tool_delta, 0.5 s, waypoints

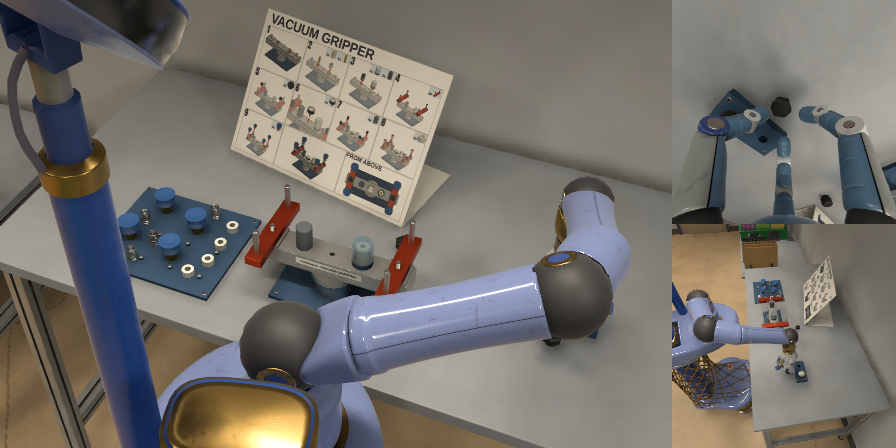R 368 1081 938, 0 100 0, -99 0 10, 40, tips 0 -28 147, 24 14 147, -24 14 147. Base. Camera 1145, 1 68 73, 100 -1 0

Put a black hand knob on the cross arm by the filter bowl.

R499495525501500498499t500501500i499499500m502499500
